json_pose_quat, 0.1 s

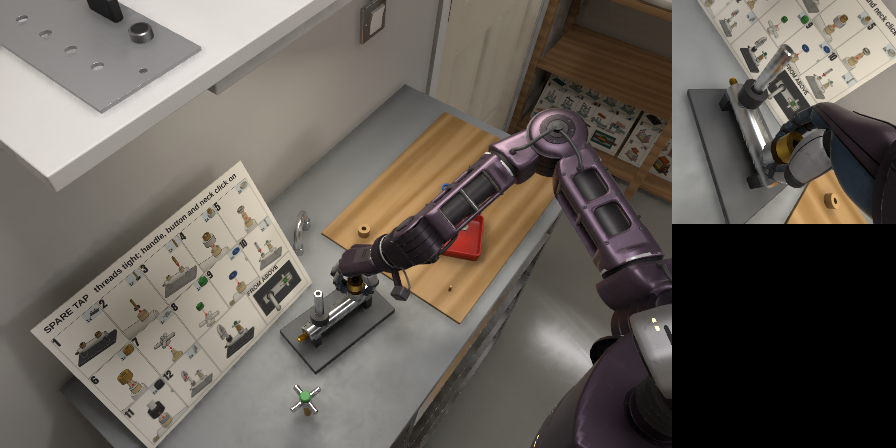R 499 -56 87, -1 0 -100, 93 37 -1, 29, tips 13 19 104, 20 61 105, 5 61 105, -8 33 53, -18 33 48. Base. Camera 194 365 965, 39 -47 -79, -78 -63 -1
{"arm": {"position": [0.499, -0.056, 0.087], "rotation": [0.002, -0.562, -0.827, 0.003], "gripper": 0.029, "thumb": [0.013, 0.019, 0.104], "index": [0.020, 0.061, 0.105], "middle": [0.005, 0.061, 0.105], "ring": [-0.008, 0.033, 0.053], "little": [-0.018, 0.033, 0.048]}, "base": [0.000, 0.000, 0.000]}

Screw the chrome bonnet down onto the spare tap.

{"arm": {"position": [0.500, -0.056, 0.088], "rotation": [0.001, -0.744, -0.668, 0.003], "gripper": 0.014, "thumb": [0.015, 0.046, 0.094], "index": [0.018, 0.044, 0.101], "middle": [0.004, 0.046, 0.100], "ring": [-0.008, 0.033, 0.051], "little": [-0.017, 0.033, 0.046]}}
